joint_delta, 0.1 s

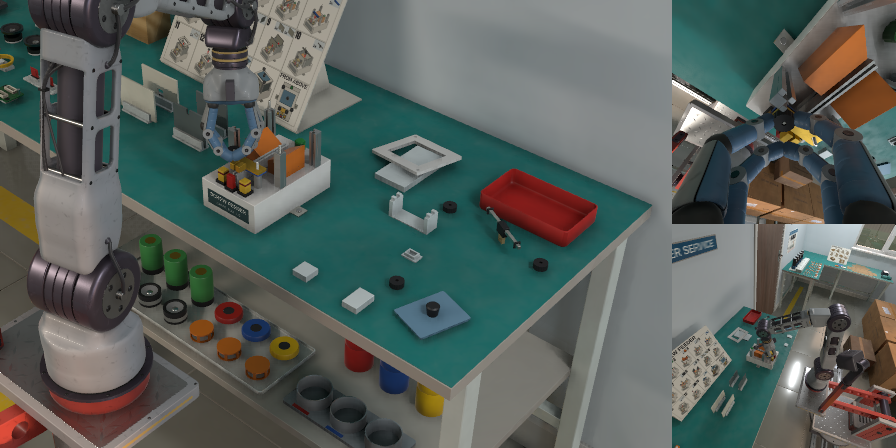R joints -13 5 114 -8 74 63, 684 51 116, -19 -18 -97, 69 -72 1, 17, tips 17 -16 146, 18 17 146, -18 4 141, -18 -6 142. Torso joints 156. Base. Camera -389 -1053 1100, 62 51 -59, 64 -76 2

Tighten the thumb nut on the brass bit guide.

R507502496512508543485t501533481i499455471m500470479r500532477 B500500500
